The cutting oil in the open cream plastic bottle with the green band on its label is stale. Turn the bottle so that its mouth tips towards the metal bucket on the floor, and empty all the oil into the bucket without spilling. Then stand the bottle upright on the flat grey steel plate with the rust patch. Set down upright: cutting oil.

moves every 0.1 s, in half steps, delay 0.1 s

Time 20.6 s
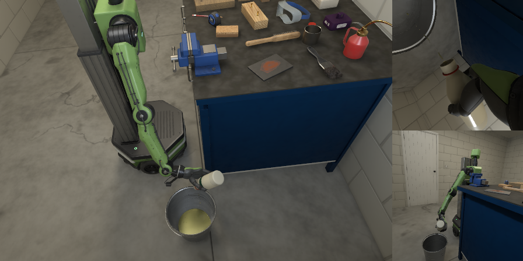C552 R491790389572503430562544565045t516514623i521572624m504577625r487581622e422720449

hold
hold
hold
hold
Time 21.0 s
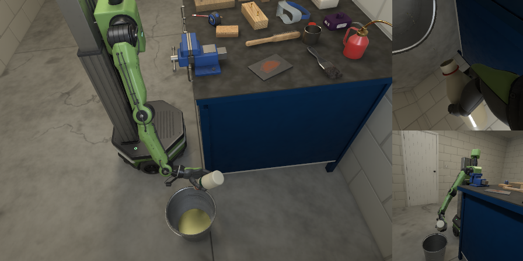C552 R491790389572503430562544565045t516514623i521572625m504577625r487581622e422720449

hold
hold
hold
hold
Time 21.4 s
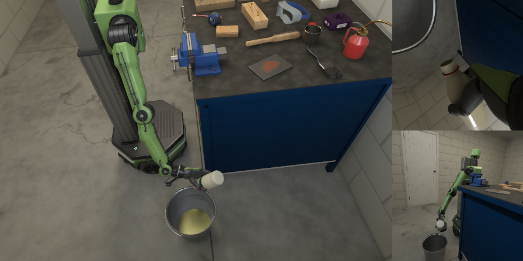C552 R491790389572503430562544565045t516514623i521572625m504577625r487581622e422720449

hold
hold
hold
hold
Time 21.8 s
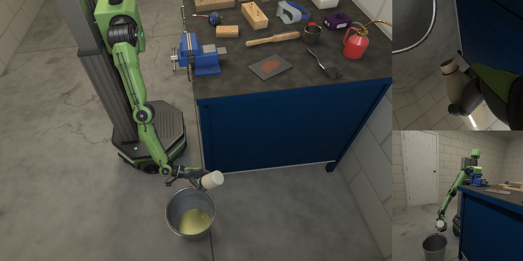C552 R491790389572503430562544565045t516514623i521572625m504577625r487581622e422720449

hold
hold
hold
hold
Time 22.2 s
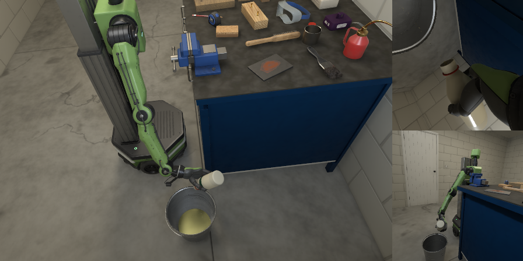C552 R491790389572503430562544565045t516514623i521572625m504577625r487581622e422720449

hold
hold
hold
hold
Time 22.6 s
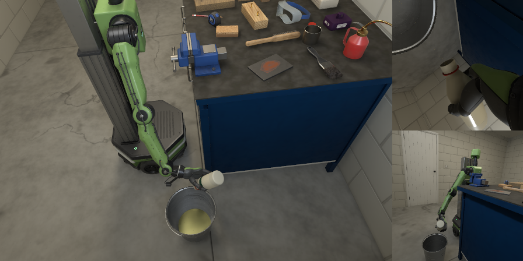C552 R491790389572503430562544565045t516514623i521572624m504577625r487581622e422720449

hold
hold
hold
hold
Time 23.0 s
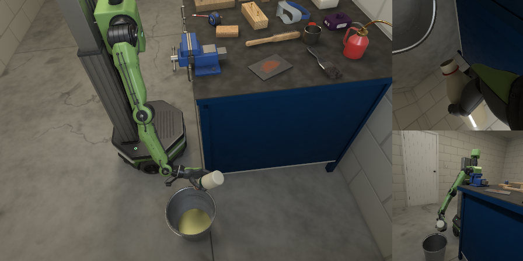C552 R491790389572503430562544565045t516514623i521572625m504577625r487581622e422720449

hold
hold
hold
hold
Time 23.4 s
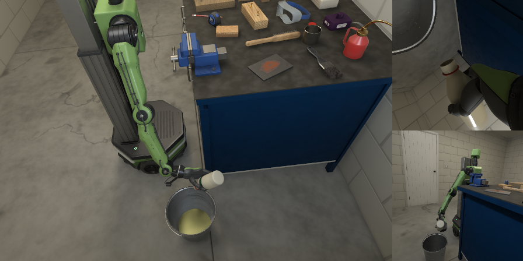C552 R491790389572503430562544565045t516514623i521572624m504577625r487581622e422720449

hold
hold
hold
hold
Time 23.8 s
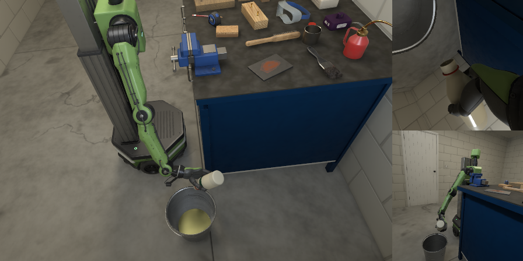C552 R491790389572503430562544565045t516514623i521572624m504577625r487581622e422720449

hold
hold
hold
hold
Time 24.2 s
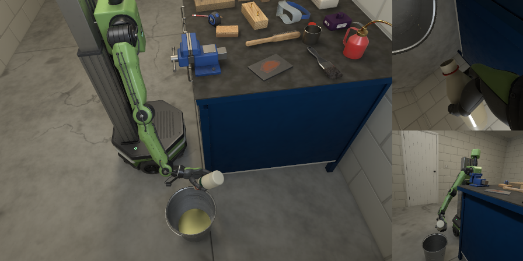C552 R491790389572503430562544565045t516514623i521572625m504577625r487581622e422720449

hold
hold
hold
hold
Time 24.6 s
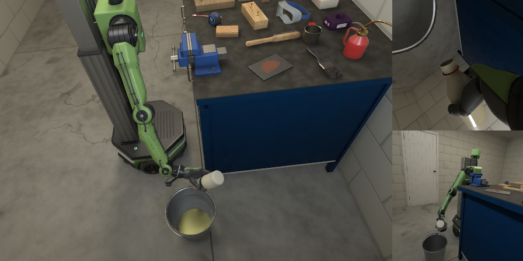C552 R491790389572503430562544565045t516514623i521572624m504577625r487581622e422720449

hold
hold
hold
hold
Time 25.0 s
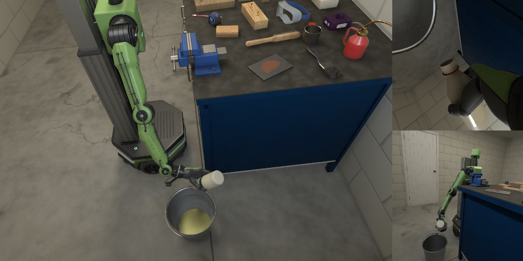C552 R491790389572503430562544565045t516514623i521572624m504577625r487581622e422720449

hold
hold
hold
hold
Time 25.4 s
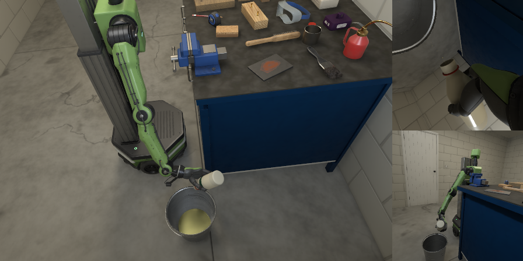C552 R491790389572503430562544565045t516514623i521572625m504577625r487581622e422720449

hold
hold
hold
hold
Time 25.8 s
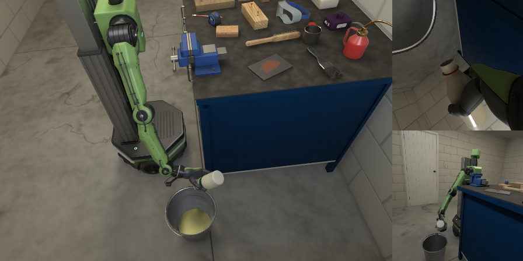C552 R491790389572503430562544565045t516514623i521572625m504577625r487581622e422720449

hold
hold
hold
hold
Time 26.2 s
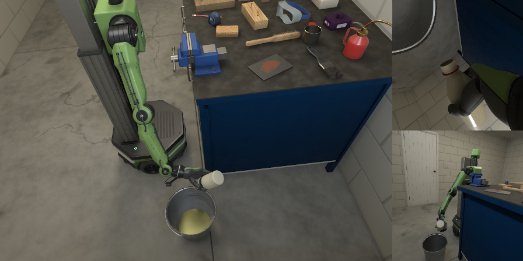C552 R491790389572503430562544565045t516514623i521572625m504577625r487581622e422720449

hold
hold
hold
hold
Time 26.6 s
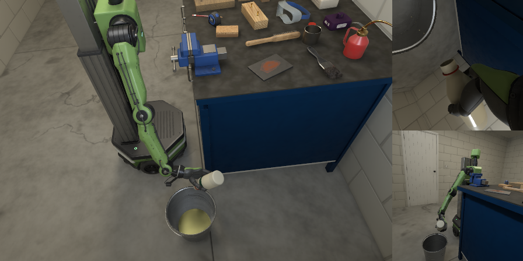C552 R491790389572503430562544565045t516514623i521572625m504577625r487581622e422720449

hold
hold
hold
hold
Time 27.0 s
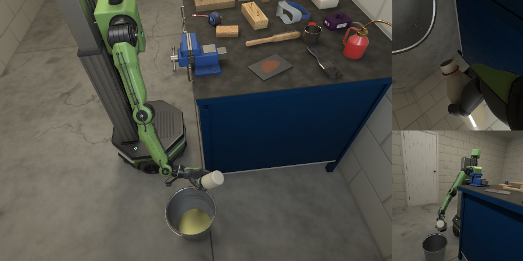C552 R491790389572503430562544565045t516514623i521572624m504577625r487581622e422720449

hold
hold
hold
hold
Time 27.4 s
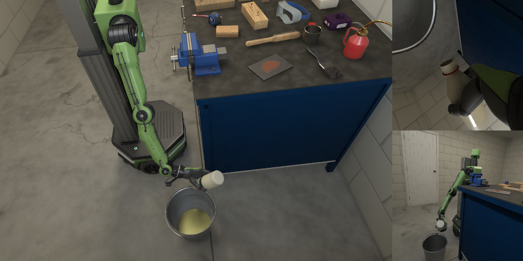C552 R491790389572503430562544565045t516514623i521572625m504577625r487581622e422720449

hold
R494496495514502498500
R491492490528504495500
R485486486540506494500
